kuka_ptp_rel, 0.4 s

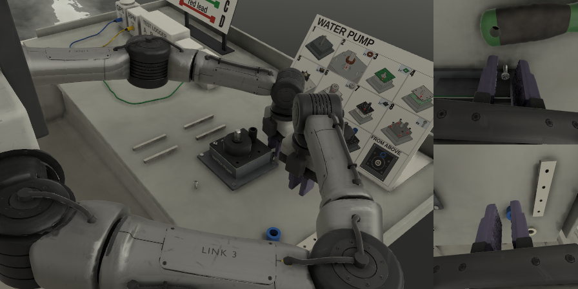R joints 84 49 -83 104 87 -93 47, 521 -251 109, 0 0 -100, 13 -99 0, 15. L joints 83 -8 -92 42 87 -85 40, 630 -78 36, -2 0 -100, -17 -99 0, 23. Torso joints 576. Base. Camera 31 -610 687, 47 62 -64, 80 -59 1

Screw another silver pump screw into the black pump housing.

L: PTP_REL {A1 -0.33, A2 -0.12, A3 -0.03, A4 -0.31, A5 -0.19, A6 0.21, A7 -0.16}
L: GRIP(0.0)
